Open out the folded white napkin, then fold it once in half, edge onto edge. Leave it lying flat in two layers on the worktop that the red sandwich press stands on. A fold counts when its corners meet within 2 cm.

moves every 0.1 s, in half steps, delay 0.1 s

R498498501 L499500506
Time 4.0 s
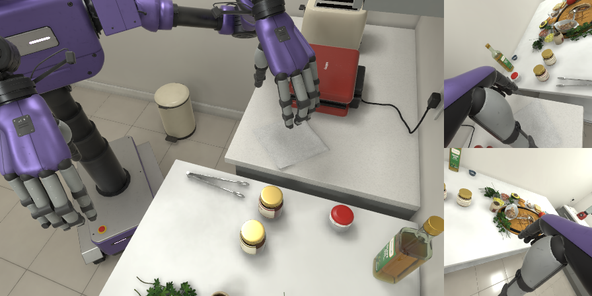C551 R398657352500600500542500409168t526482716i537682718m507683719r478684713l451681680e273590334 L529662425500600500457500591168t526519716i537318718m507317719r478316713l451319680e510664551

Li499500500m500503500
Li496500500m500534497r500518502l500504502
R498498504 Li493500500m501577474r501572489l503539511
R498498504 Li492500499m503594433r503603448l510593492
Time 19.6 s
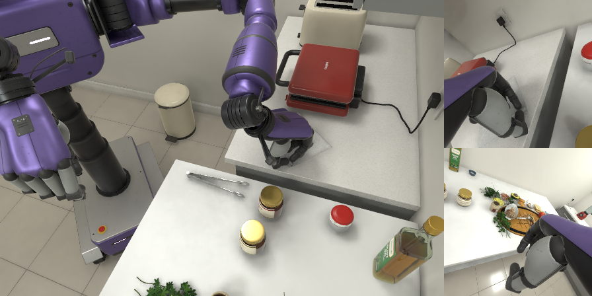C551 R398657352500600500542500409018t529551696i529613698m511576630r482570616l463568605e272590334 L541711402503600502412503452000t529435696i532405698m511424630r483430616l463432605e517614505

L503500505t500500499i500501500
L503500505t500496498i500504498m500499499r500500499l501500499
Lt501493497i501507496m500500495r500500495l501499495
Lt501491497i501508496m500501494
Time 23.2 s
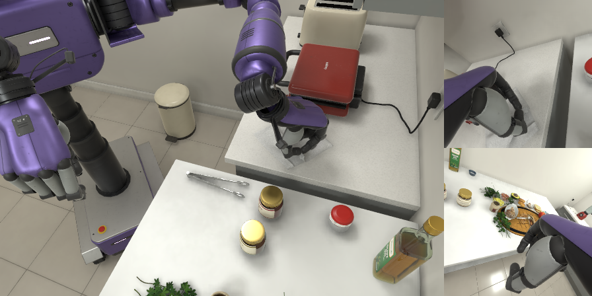C551 R398657352500600500542500409018t529551696i529614698m511576630r482570616l463568605e272589334 L550701404501600501408502460000t529432695i532408697m512421609r482425598l461427589e518611512

L516440513503526491500
L521428517502532489500
L525432519502532489500e498486530
L539446522505532489500
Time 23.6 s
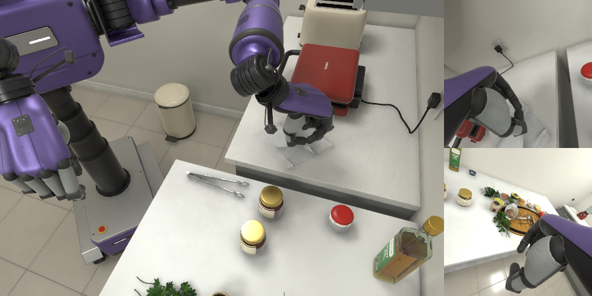C551 R398657352500600500542500409018t529551696i529613698m511576630r482570616l463568605e272589334 L555687406509600503402510482000t529432695i532409697m512421609r482425598l461427589e518609523

L556456525505530487500
L570470532505530487500
L577482535505530487500
L574502535504526488500
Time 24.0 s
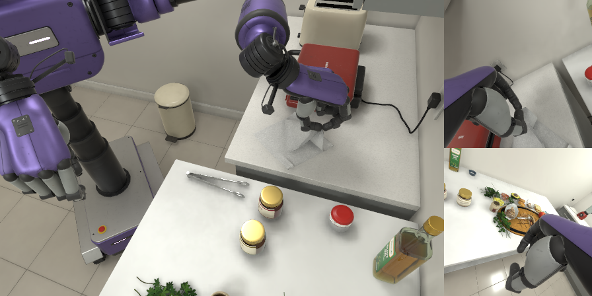C551 R398657352500600500542500409018t529551696i529614698m511576630r482570616l463568605e272589334 L568681411518598506402517504000t529432695i532409697m512421609r482425598l461427589e518611533

L568520529501522487500
L557538524500518486500e499520520
L549550520498516487500e499516510
L544558516498514487500e501516502
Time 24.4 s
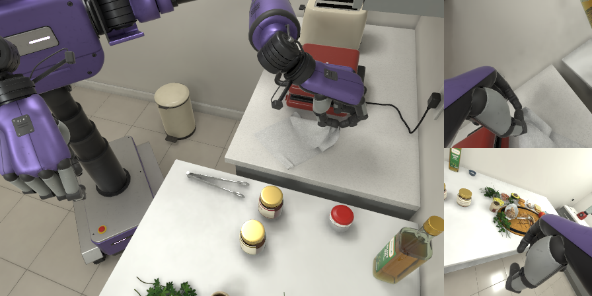C551 R398657352500600500542500409018t529551696i529614698m511576630r482570616l463568605e272589334 L583686416525596507405524521000t529432695i532409697m512421609r482425598l461427589e517617544

L542562515499514488500e501514497
L542562515498512489500e502516496
L537554516498512489500e503516493
L521534513
